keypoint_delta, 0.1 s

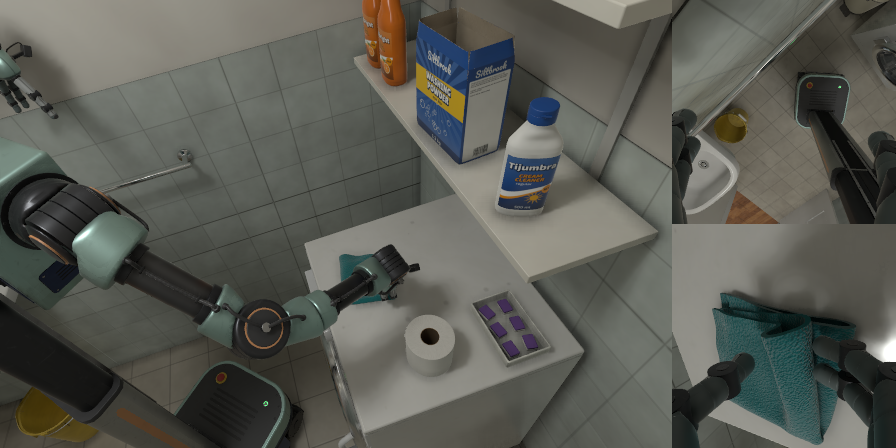R -12 896 613, -7 88 47, 14 47 -87, 44, tips 0 -31 145, 12 30 147, -12 30 146. L -834 407 884, 0 100 0, 88 0 -48, 126, tips 0 75 145, 12 -74 147, -12 -74 147. Camera 954, -11 73 68, 99 16 0

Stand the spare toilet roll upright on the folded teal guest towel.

R499509506500498503501502495t500500500i500500500m500501500 L500500499500499500500499500
